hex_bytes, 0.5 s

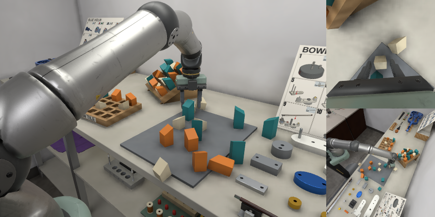R 97 365 840, 0 100 -1, 100 0 4, 54. Base. Camera 406, -2 41 91, 100 4 0

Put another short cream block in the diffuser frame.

800802810800800800FA7800800800
